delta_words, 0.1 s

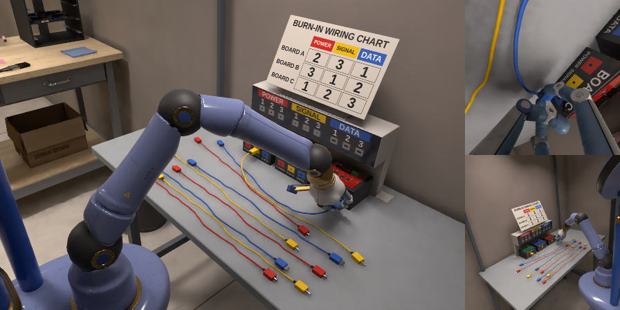R 301 674 825, 39 84 38, 54 -54 64, 23, tips 0 28 102, 14 4 144, -15 5 144. Base. Camera 1569, 1 53 85, 100 -3 0

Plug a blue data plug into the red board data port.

R right 5 up 3 away 6 cw 1 tipleft 1 close 15t500500500i484499492m517498492
